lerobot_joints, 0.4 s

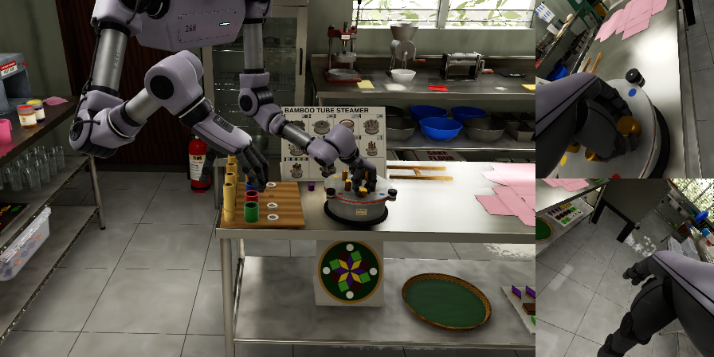R joints 12 30 122 48 -92 -12, 480 -310 413, 0 0 -100, 82 57 0, 96, tips 15 -12 123, 26 105 124, 5 106 125, -16 106 122, -40 102 103. L joints 0 -4 76 -42 -71 86, 409 339 122, -2 0 -100, -27 -96 1, 24, tips 14 -28 124, 22 -68 125, 5 -66 124, -11 -40 61, -27 -38 55. Torso joints 706. Base. Camera 1081 -887 806, -60 68 -43, 75 66 0
{"right_j1.pos": 11.5, "right_j2.pos": 30.3, "right_j3.pos": 122.1, "right_j4.pos": 48.0, "right_j5.pos": -92.1, "right_j6.pos": -11.5, "right_grip.pos": 100, "right_thumb_x.pos": 15.0, "right_thumb_y.pos": -12.0, "right_thumb_z.pos": 123.1, "right_index_x.pos": 25.9, "right_index_y.pos": 105.5, "right_index_z.pos": 124.4, "right_middle_x.pos": 5.0, "right_middle_y.pos": 106.2, "right_middle_z.pos": 125.3, "right_ring_x.pos": -16.1, "right_ring_y.pos": 106.2, "right_ring_z.pos": 121.7, "right_little_x.pos": -39.7, "right_little_y.pos": 102.0, "right_little_z.pos": 103.2, "left_j1.pos": -0.4, "left_j2.pos": -3.7, "left_j3.pos": 76.3, "left_j4.pos": -41.7, "left_j5.pos": -70.6, "left_j6.pos": 86.0, "left_grip.pos": 25, "left_thumb_x.pos": 14.1, "left_thumb_y.pos": -28.0, "left_thumb_z.pos": 123.9, "left_index_x.pos": 22.3, "left_index_y.pos": -67.7, "left_index_z.pos": 124.9, "left_middle_x.pos": 5.0, "left_middle_y.pos": -65.7, "left_middle_z.pos": 124.5, "left_ring_x.pos": -11.4, "left_ring_y.pos": -40.1, "left_ring_z.pos": 60.7, "left_little_x.pos": -27.2, "left_little_y.pos": -38.0, "left_little_z.pos": 55.4, "t1.pos": 706.3, "forward.pos": 0.0, "left.pos": 0.0, "turn_left.pos": 0.0}

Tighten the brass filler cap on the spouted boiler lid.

{"right_j1.pos": 11.6, "right_j2.pos": 30.3, "right_j3.pos": 122.1, "right_j4.pos": 48.0, "right_j5.pos": -92.1, "right_j6.pos": -11.6, "right_grip.pos": 100, "right_thumb_x.pos": 15.0, "right_thumb_y.pos": -11.9, "right_thumb_z.pos": 123.1, "right_index_x.pos": 25.9, "right_index_y.pos": 105.4, "right_index_z.pos": 124.4, "right_middle_x.pos": 5.0, "right_middle_y.pos": 106.2, "right_middle_z.pos": 125.3, "right_ring_x.pos": -16.1, "right_ring_y.pos": 106.2, "right_ring_z.pos": 121.8, "right_little_x.pos": -39.7, "right_little_y.pos": 102.0, "right_little_z.pos": 103.2, "left_j1.pos": -10.2, "left_j2.pos": 3.9, "left_j3.pos": 89.3, "left_j4.pos": -16.6, "left_j5.pos": -46.9, "left_j6.pos": 34.1, "left_grip.pos": 10, "left_thumb_x.pos": 16.2, "left_thumb_y.pos": -42.9, "left_thumb_z.pos": 119.9, "left_index_x.pos": 21.4, "left_index_y.pos": -59.0, "left_index_z.pos": 123.2, "left_middle_x.pos": 5.0, "left_middle_y.pos": -58.9, "left_middle_z.pos": 122.0, "left_ring_x.pos": -11.4, "left_ring_y.pos": -41.1, "left_ring_z.pos": 57.1, "left_little_x.pos": -27.2, "left_little_y.pos": -39.0, "left_little_z.pos": 52.8, "t1.pos": 706.3, "forward.pos": 0.0, "left.pos": 0.0, "turn_left.pos": 0.0}
